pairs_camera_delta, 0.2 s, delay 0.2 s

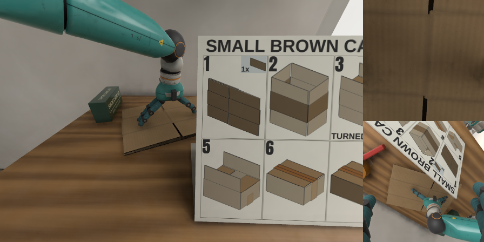R 154 -222 135, -13 76 64, -71 38 -59, 126, tips 0 -75 146, 12 74 147, -12 74 147. L -46 -9 466, -8 75 65, 92 -19 34, 126, tips 0 102 126, 12 -103 129, -12 -103 129. Base. Head -3 32. Camera 255, 0 -85 -53

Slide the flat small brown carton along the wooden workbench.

R: position x=+0 y=+0 z=+0 index index_x=+0 index_y=+0 index_z=+0 middle middle_x=+0 middle_y=+0 middle_z=+0 | L: position x=+0 y=+5 z=+3 thumb thumb_x=+0 thumb_y=-1 thumb_z=-1 index index_x=+0 index_y=+0 index_z=-1 middle middle_x=+0 middle_y=+0 middle_z=-1 | base forward=+0 left=+0 turn_left=+0.0
